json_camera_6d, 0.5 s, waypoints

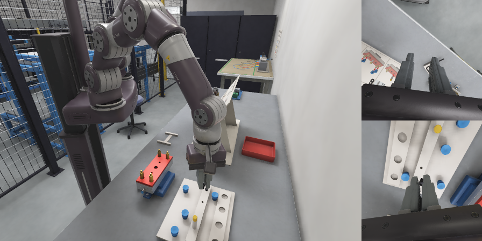R 66 178 526, 0 89 46, -99 7 -13, 9. L -6 -245 1040, -1 88 47, -9 -47 88, 30. Base. Camera 1353, 0 -89 -47
{"right": {"position": [0.066, 0.178, 0.526], "rotation": [0.146, 0.457, -0.878, -0.989, 0.070, -0.128], "gripper": 0.009}, "left": {"position": [-0.006, -0.245, 1.040], "rotation": [-0.996, 0.034, -0.084, -0.090, -0.465, 0.881], "gripper": 0.030}, "base": [0.000, 0.000, 0.000]}

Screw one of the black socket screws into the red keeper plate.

{"right": {"position": [0.012, 0.113, 0.545], "rotation": [0.163, 0.458, -0.874, -0.987, 0.076, -0.144], "gripper": 0.000}, "left": {"position": [-0.006, -0.245, 1.040], "rotation": [-0.996, 0.034, -0.083, -0.090, -0.464, 0.881], "gripper": 0.030}, "base": [0.000, 0.000, 0.000]}
